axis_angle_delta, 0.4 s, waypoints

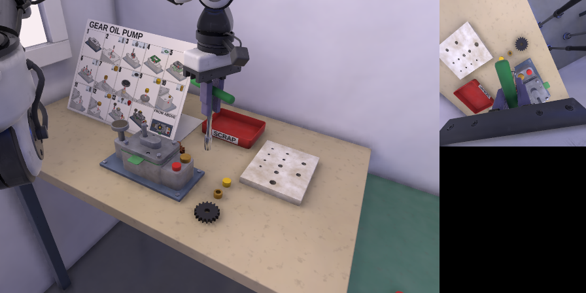R 612 -82 223, -2 -1 -100, -95 32 1, 16. Base. Camera 124 -336 517, 74 34 -58, 46 -88 7

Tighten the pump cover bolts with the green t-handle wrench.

position: 2.3 -4.4 -1.0; rotation: -0.01 0.00 1.00 33.9; gripper: 0.0
base: 0.0 0.0 0.0
